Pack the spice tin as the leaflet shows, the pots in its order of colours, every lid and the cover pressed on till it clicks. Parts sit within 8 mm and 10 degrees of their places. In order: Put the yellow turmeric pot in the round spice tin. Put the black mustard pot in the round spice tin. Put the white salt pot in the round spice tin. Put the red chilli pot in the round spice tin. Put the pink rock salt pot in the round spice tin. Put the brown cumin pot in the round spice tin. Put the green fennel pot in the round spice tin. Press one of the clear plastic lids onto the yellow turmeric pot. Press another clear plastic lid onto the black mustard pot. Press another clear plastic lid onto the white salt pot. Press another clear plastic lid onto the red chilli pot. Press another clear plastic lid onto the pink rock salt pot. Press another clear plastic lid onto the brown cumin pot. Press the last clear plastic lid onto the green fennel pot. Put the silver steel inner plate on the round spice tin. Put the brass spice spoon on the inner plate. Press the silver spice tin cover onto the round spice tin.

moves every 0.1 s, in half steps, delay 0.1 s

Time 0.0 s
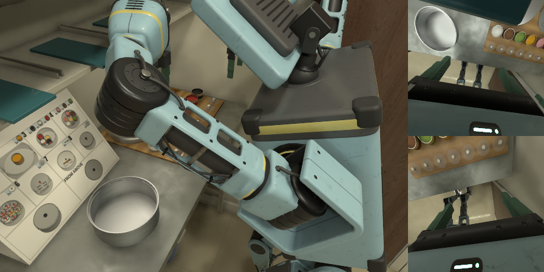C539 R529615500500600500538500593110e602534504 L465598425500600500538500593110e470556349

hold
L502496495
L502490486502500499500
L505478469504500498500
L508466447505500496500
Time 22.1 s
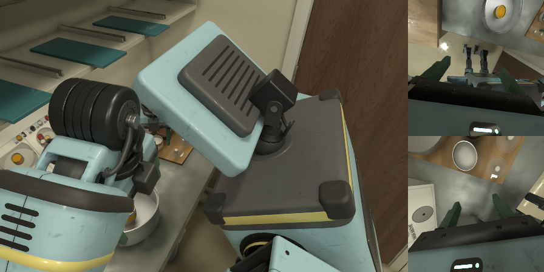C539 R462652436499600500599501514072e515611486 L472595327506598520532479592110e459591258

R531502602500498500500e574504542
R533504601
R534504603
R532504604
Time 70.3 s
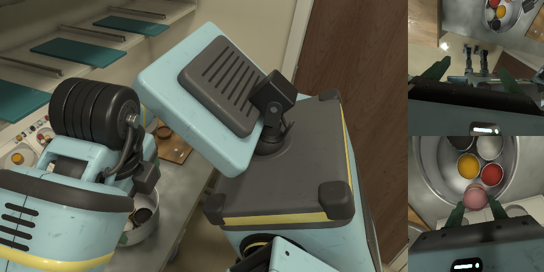C539 R429656385500600500462500408055e484612438 L472594327506598520532479592110e459591258

R501546502
R499534503
R498524501
R500518500
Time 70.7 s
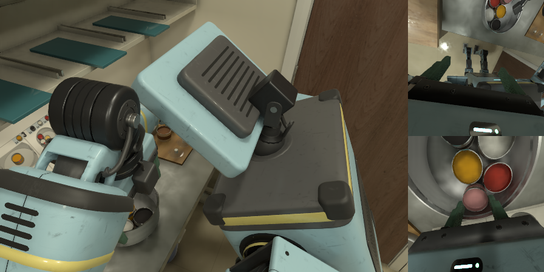C539 R429667385500600500462500408055e484617440 L472594327506598520532479592110e459591258

hold
R500502500
hold
hold
R500502500500498500514
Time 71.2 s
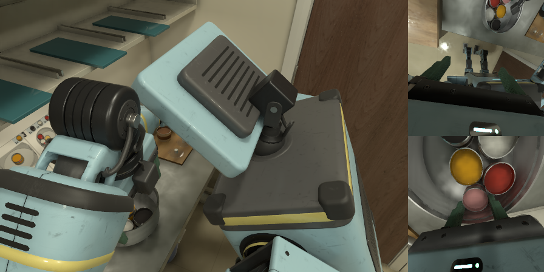C539 R429669385500600500462500408055e484618440 L473594327506598520532479592110e459591258

R500502500500498500504
hold
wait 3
R500490500
R500476500
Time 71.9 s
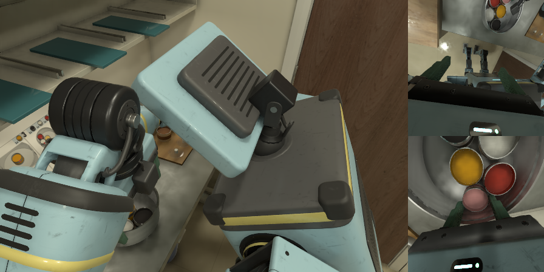C539 R429669385500600500463500407059e484618440 L472594327506598520532479592110e459591258

R500456500
R500440500500502500513
R504438511500504500500
R511448528500508500500e511470528
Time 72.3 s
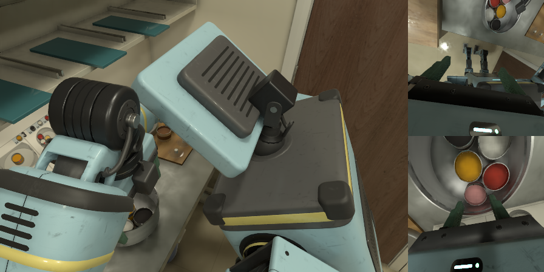C539 R429661385500600500462500407059e484614439 L472594327506598520532479592110e459591258

R520466557500518500500e516478552
R528480577500528500500e527488575
R534494592500532500500
R537504595499532498500
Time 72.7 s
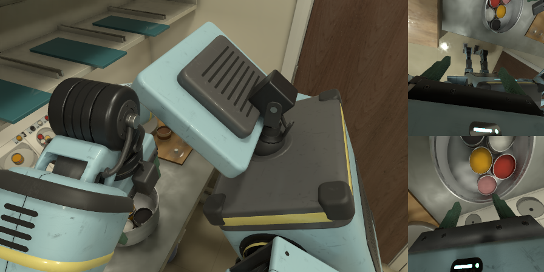C539 R433652396499600500450500413072e488609450 L472594327506598520532479592110e459591258

R538506597499532498500
R537506595502532499500
R537506595502534499500e555502575
R538504597499534498500e557500570
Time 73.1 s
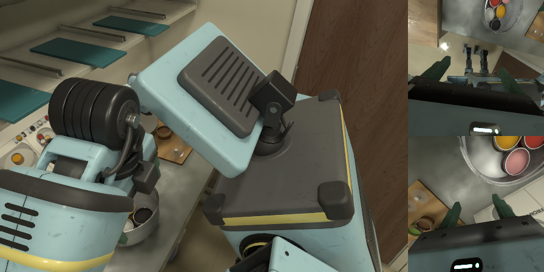C539 R441653416499600500431500427072e497612468 L472594327506598520532479592110e459592258

R538504597499532498500e563506568
R537506595500532500500e565506563
R538508597500534500500
R537506599500534500500
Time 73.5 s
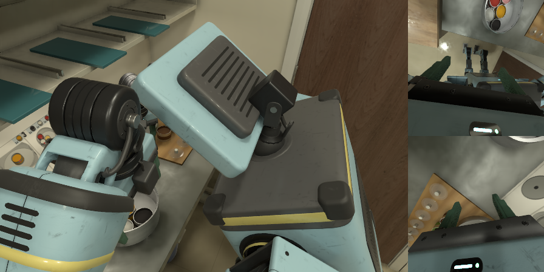C539 R449654437499600500415499447072e511612483 L472594327506598520532479592110e459592258

R535508602501532497500
R532510599501528497500
R530512589500526500500e560502532
R530516576500526500500
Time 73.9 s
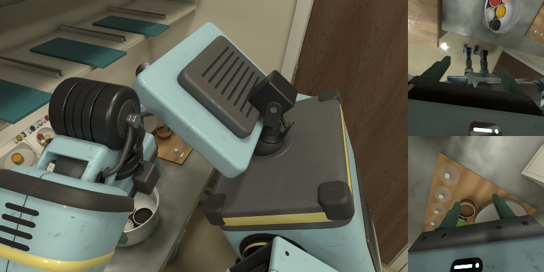C539 R457656458500600500405500468072e525615493 L473594327506598520532479592110e459592258

R524518555500522500500
R516520535500516500500
R507518517
R503516507
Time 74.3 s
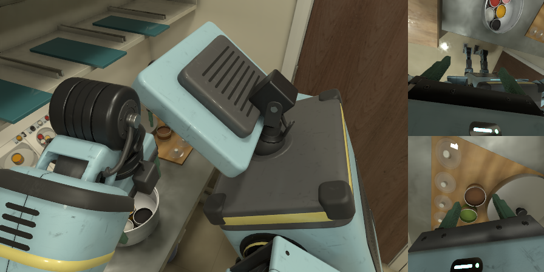C539 R462660471500600500401500484072e534616497 L473594327506598520532479592110e459591258

R501510502
hold
hold
hold
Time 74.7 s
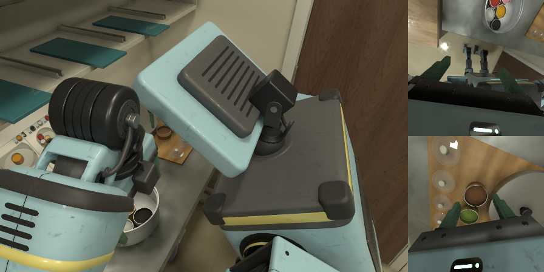C539 R462662472500600500401500484072e535617498 L472594327506598520532479592110e459591258

hold
R499506498
R499512498
R498520501
R499524503
R499520503
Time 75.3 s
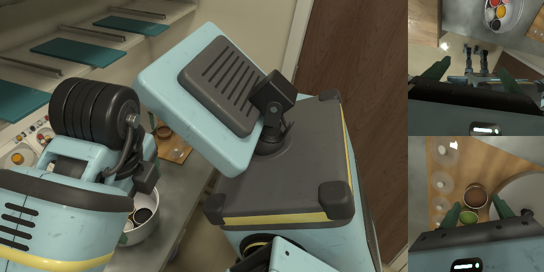C539 R462665472500600500401500484072e535618498 L472594327506598520532479592110e459591258

R498512501500502500500
hold
hold
R500500500500500500472
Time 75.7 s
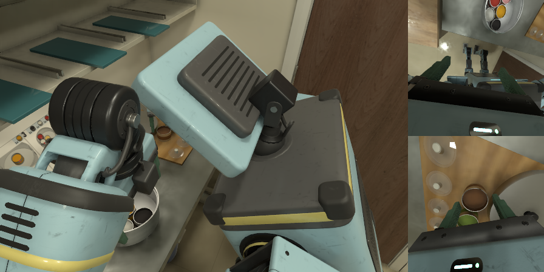C539 R462667472500600500401500485072e535619497 L472594327506598520532479592110e459591258

hold
hold
hold
hold
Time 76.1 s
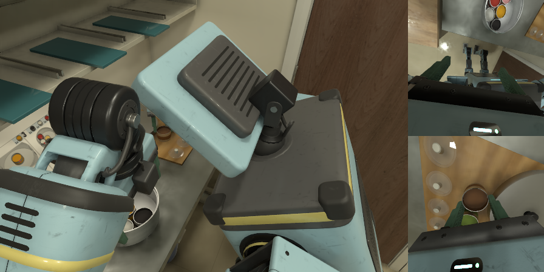C539 R462667472500600500401500485055e535619497 L473594327506598520532479592110e459591258

hold
R500492500
R500480500
R500464500
R500454500
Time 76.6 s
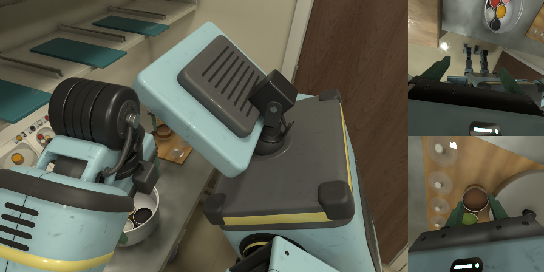C539 R462665472500600500401500485055e535618497 L472594327506598520532479592110e459591258

R502452499
R502460499
R500472500e495482498
R500482500
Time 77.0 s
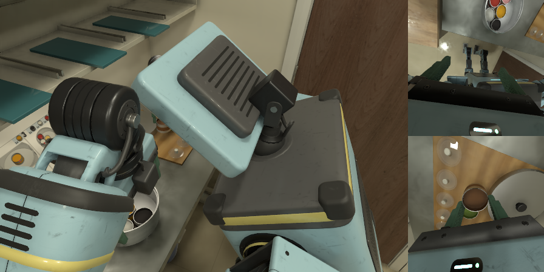C539 R462656472500600500401500485055e534615497 L472594327506598520532479592110e459591258

hold
hold
hold
R497498493
R494494479
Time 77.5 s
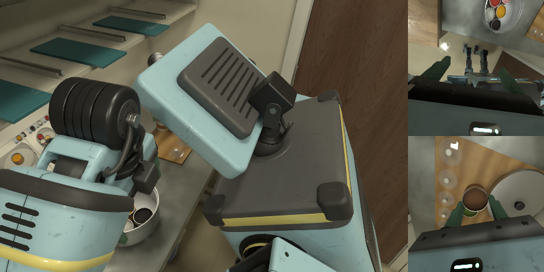C539 R462654472500600500401500485055e534614497 L473594327506598520532479592110e459592259

R489490461
R485486444
R478482423
R474480407
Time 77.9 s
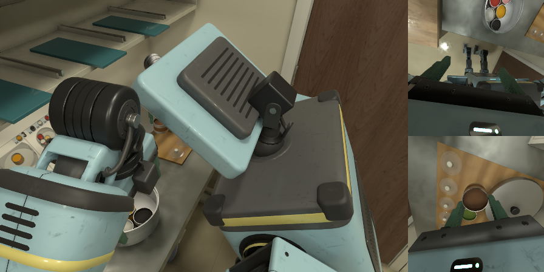C539 R460652464500600500401500485055e529613495 L473594327506598520532479592110e459592259

R476482400e441482463
R478486399e441478459
R476490400
R474496401
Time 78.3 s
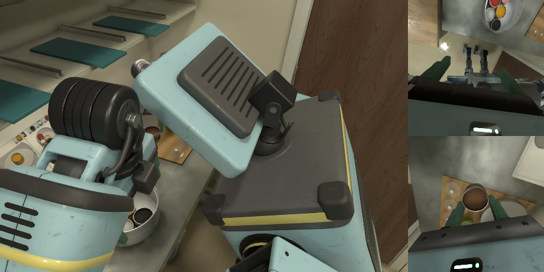C539 R455648444500600500401500485055e517609487 L472594327506598520532479592110e459591259

R474498401
R475500402500502500500
R476502400e446492437
R475504402e448490432
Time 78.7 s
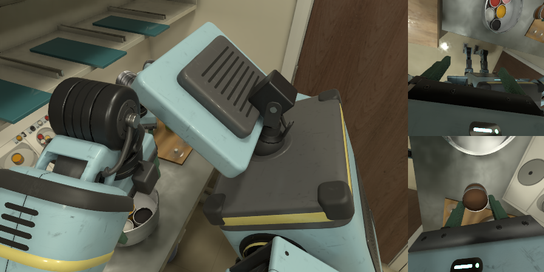C539 R449648420500600500401500486055e500608472 L472594327506598520532479592110e459591258

R476502411e456492436
R480502420
R484502436
R487500451
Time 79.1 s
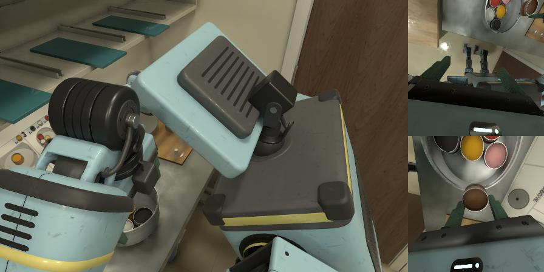C539 R445649403500600500401500486055e493607461 L472594327506598520532479592110e459592259

R492500469
R495500481
hold
hold
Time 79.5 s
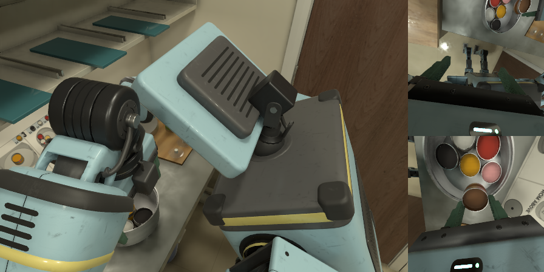C539 R442649395500600500401500486055e490607455 L472594327506598520532479592110e459591259

R500500500
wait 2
R500510500
R500522500
R501540502
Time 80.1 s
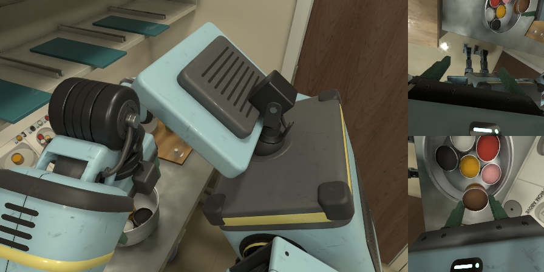C539 R442650395500600500401500486055e490608455 L473594327506598520532479592110e459592258

R501552502
R500560500e500528506
R499558498e499526503
R500546500e502518506
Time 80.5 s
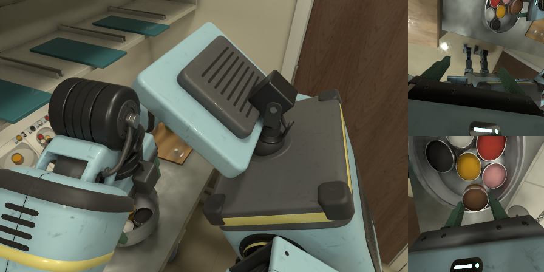C539 R442660395500600500401500486055e490613455 L472594327506598520532479592110e459592258

R498534501e501516502
R498522501
R503518501
R503508501
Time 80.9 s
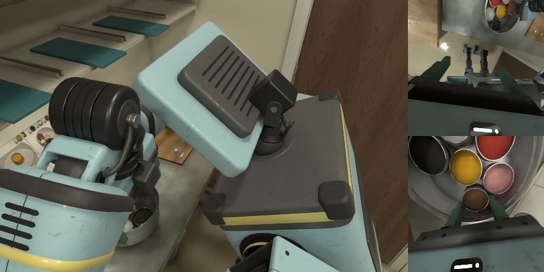C539 R442668395500600500401500486055e490617456 L473594327506598520532479592110e459591258

hold
R500502500
hold
R500502500500502500514
R500502500500502500504
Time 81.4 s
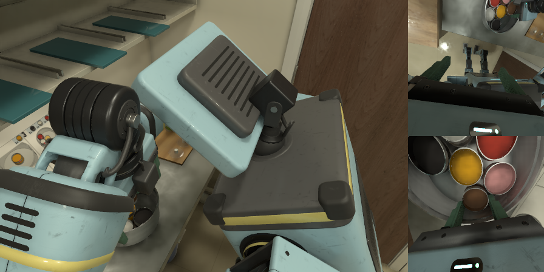C539 R442669395500600500401500487057e490617456 L473594327506598520532479592110e459591258

R500502500500500500500
hold
hold
hold
R500490500
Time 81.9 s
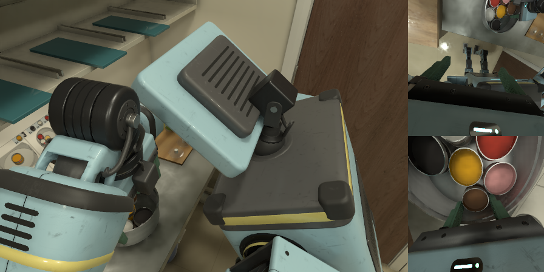C539 R442669395500600500401500487059e490617456 L472594327506598520532479592110e459591258

R500474500
R500454500
R503438501500500500513
R504438511500504500500
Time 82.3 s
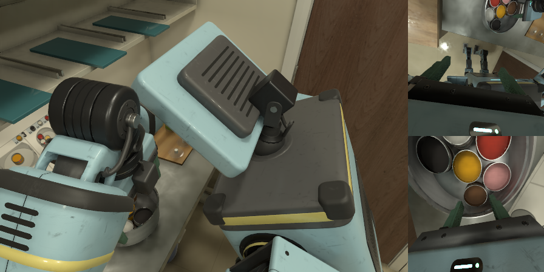C539 R443660395500600500401500487060e490613456 L472594327506598520532479592110e459591258

R509446529500508500500
R518466557500516500500e526478544
R525482580500524500500e541486566
R531496597499528498500e551498577
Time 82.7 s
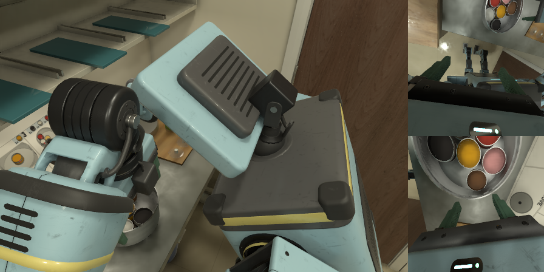C539 R445653404499600500400499495072e493609461 L472594327506598520532479592110e459591258

R532502604499530498500
R530506604500530500500
R527506603500530500500
R528506601502530499500
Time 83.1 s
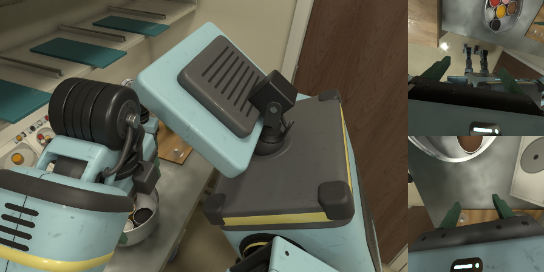C539 R452653426499600500402499518072e505610477 L472594327506598520532479592110e459591258

R530504600502530499500e566502554
R530504598500530500500e569502550
R528504599500530500500e566502543
R528506601499530498500
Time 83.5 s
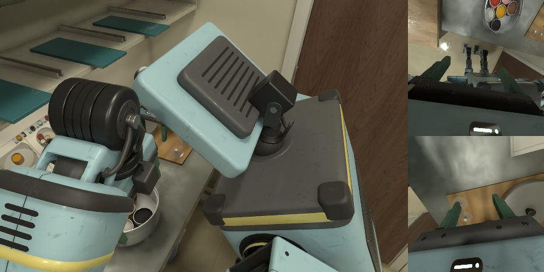C539 R459654450499600500409500542072e523612492 L473594327506598520532479592110e459592258

R529504602500530500500
R529508602502528499500
R529506602502526499500
R529512596500526500500
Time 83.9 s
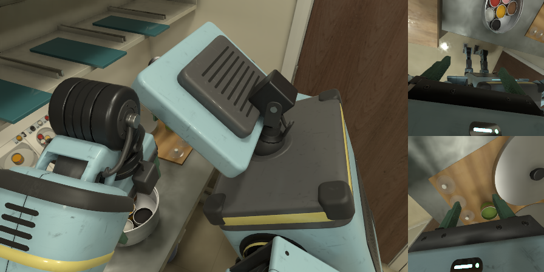C539 R465655469500600500419500558072e534613497 L473594327506598520532479592110e459591258

R526518584500524500500e551504516
R520522563500520500500
R512522542500516500500
R507524523
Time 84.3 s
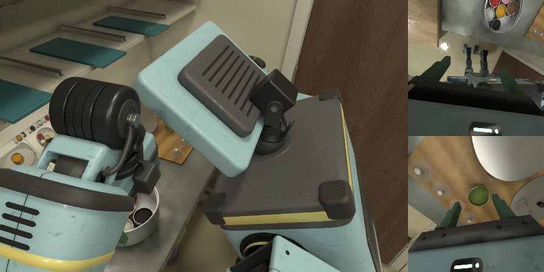C539 R470659485500600500429500571072e544615500 L473594327506598520532479592110e459591258

R504516509
R501510502502500499500
R500504500
hold
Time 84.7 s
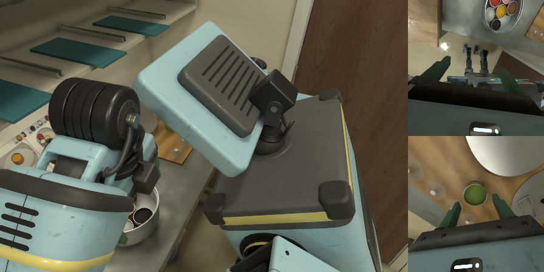C539 R470662487500600500431500572072e546616501 L473594327506598520532479592110e459591258

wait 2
R500504500
R500510500
R500520500
R497524499
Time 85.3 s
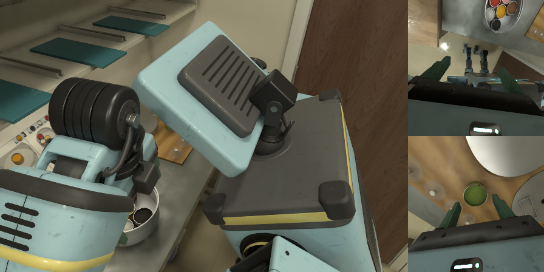C539 R470663487500600500431500572072e546616501 L472594327506598520532479592110e459591258

R497518499
R499510498
hold
hold
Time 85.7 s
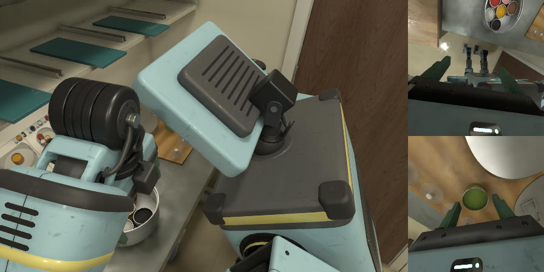C539 R470667487500600500431500572072e546618501 L472594327506598520532479592110e459591258

R500500500500500500472
hold
hold
hold
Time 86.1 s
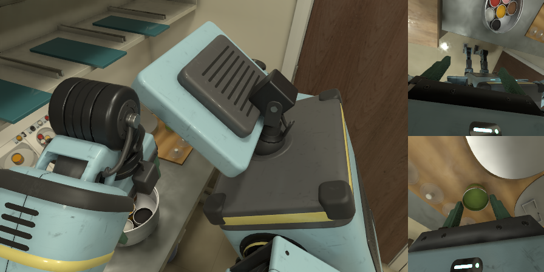C539 R470667487500600500431500572055e546618501 L472594327506598520532479592110e459591258

hold
hold
R500492500
R500482500
R500468500
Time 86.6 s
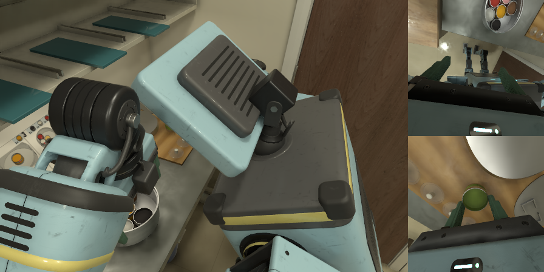C539 R470666487500600500431500572055e546618501 L472594327506598520532479592110e459591258

R500458500
R500454500
R498460501
R500472500
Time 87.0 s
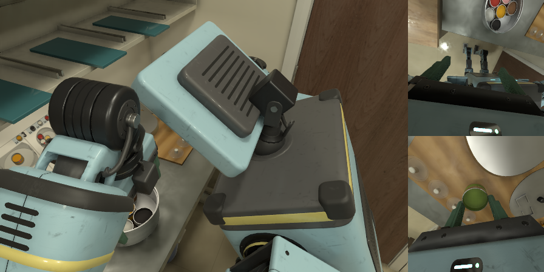C539 R470657487500600500431500572055e545615501 L472594327506598520532479592110e459591258

R500482500
R500490500
hold
hold
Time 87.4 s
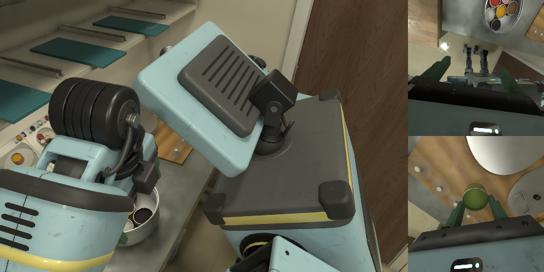C539 R470654487500600500431500572055e544614500 L472594327506598520532479592110e459591258

R498498490e500492500
R497494475
R494488451500502500500
R492486430
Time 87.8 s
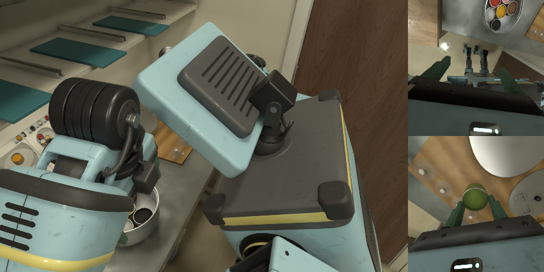C539 R469653484500600500431500572055e544613500 L472594327506598520532479592110e459592258

R489484412500502500500
R489482399498504501500
R488484391e447482480
R487486389500504500500e442480473
